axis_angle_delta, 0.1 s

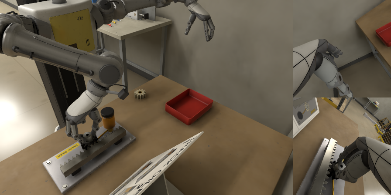R 578 -328 79, 0 0 -100, -33 -94 0, 19, tips 16 32 134, 25 68 135, 7 68 135, -11 44 70. L 607 365 211, 0 0 -100, -100 0 0, 104, tips 9 10 133, 25 -112 135, 7 -113 135, -11 -113 131. Base. Camera 967 -545 542, -47 64 -61, 80 60 1

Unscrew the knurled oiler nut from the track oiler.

right position: -0.1 0.0 0.1; rotation: 0.00 0.00 1.00 16.5; gripper: 0.2; thumb: 0.5 4.2 -2.1; index: -0.3 -2.1 -0.9; middle: -0.1 -2.0 -1.0; ring: 0.0 0.0 -0.2
left position: 0.0 0.1 0.0; rotation: 0.27 -0.96 0.00 0.1
base: 0.0 0.0 0.0
